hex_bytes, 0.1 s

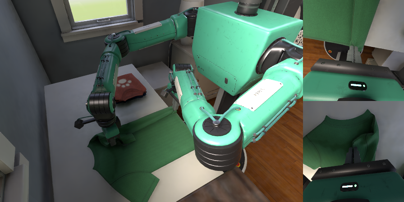R -159 594 412, 2 100 -2, -50 3 87, 4. L 115 592 611, -3 100 7, -50 -8 86, 2. Base. Camera 628, 0 67 74, 100 0 0

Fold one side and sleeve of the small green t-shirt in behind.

8067F28087F0803801F3B7FB7E081C7BA805801FDF800800800
